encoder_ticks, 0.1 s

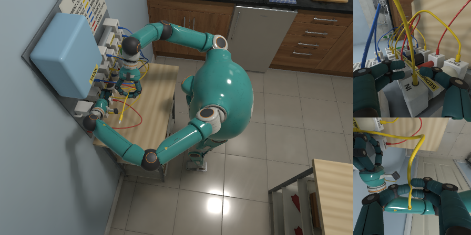R joints 124 18 -55 63 105 -88 -107, 407 207 1264, 10 44 -89, -98 -9 -15, 0, tips 0 -12 129, 12 5 131, -12 5 131. L joints 82 69 -57 78 -34 67 104, 548 156 1156, 8 -88 -46, 16 47 -87, 26, tips 0 22 130, 12 -21 130, -12 -21 131. Torso joints 480. Base. Camera 104 743 2109, 7 -48 -88, -99 -15 0
3464,2250,1421,2769,3237,1051,828,0,0,-12,129,12,5,131,-12,5,131,2983,2836,1404,2935,1658,2815,3231,26,0,22,130,12,-21,130,-12,-21,131,480,0,0,2048

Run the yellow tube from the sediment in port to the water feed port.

3464,2250,1421,2769,3237,1051,828,0,0,-5,125,12,1,128,-12,0,127,2958,2865,1423,2940,1692,2828,3221,26,0,22,130,12,-21,131,-12,-21,131,480,0,0,2048
